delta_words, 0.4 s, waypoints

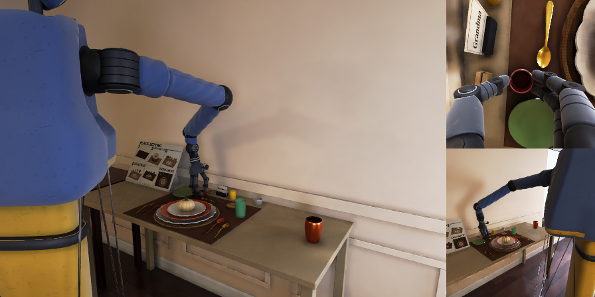R -130 638 1786, 20 98 -7, -55 5 -84, 41, tips 0 -33 176, 15 31 178, -15 31 178. Base. Camera 676, 0 21 98, 100 0 0

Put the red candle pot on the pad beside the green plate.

R down 3 near 1 tipaway 0 close 15t500507498i500495499m500493498 B500500500
